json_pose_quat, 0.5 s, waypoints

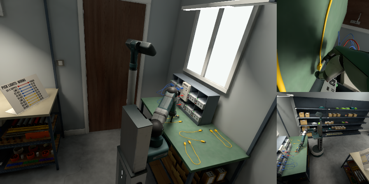R 638 397 13, 86 -9 -51, 4 99 -10, 22, tips 15 21 124, 15 72 126, 7 44 74. Base. Camera -460 -672 918, 43 80 -41, 90 -43 10
{"arm": {"position": [0.638, 0.397, 0.013], "rotation": [0.494, -0.009, 0.868, -0.055], "gripper": 0.022, "thumb": [0.015, 0.021, 0.124], "index": [0.015, 0.072, 0.126], "middle": [0.007, 0.044, 0.074]}, "base": [0.000, 0.000, 0.000]}

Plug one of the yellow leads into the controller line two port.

{"arm": {"position": [0.639, 0.396, 0.011], "gripper": 0.013, "thumb": [0.015, 0.025, 0.124], "index": [0.015, 0.065, 0.126]}}
